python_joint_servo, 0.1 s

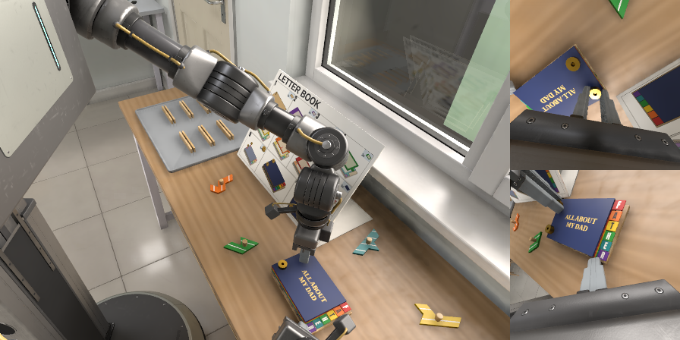R joints 55 30 -91 66 -34 17 -115, 543 -133 22, 6 69 -72, 83 -43 -35, 0. L joints 56 -6 -56 34 -76 -47 94, 564 33 45, -1 0 -100, 34 94 0, 20. Torso joints 836. Base. Camera 454 -448 730, -1 75 -67, 100 1 0
right.servo_j([0.954, 0.527, -1.596, 1.152, -0.593, 0.298, -2.004])
right.gripper.move(0.000)
left.servo_j([0.982, -0.108, -0.974, 0.591, -1.324, -0.824, 1.632])
left.gripper.move(0.020)
torso.move(0.836)
base.move(0.000, 0.000, 0.000)

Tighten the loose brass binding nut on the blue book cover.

right.servo_j([0.954, 0.526, -1.596, 1.150, -0.593, 0.299, -2.004])
left.servo_j([0.999, -0.103, -1.035, 0.594, -1.324, -0.760, 1.384])
left.gripper.move(0.009)
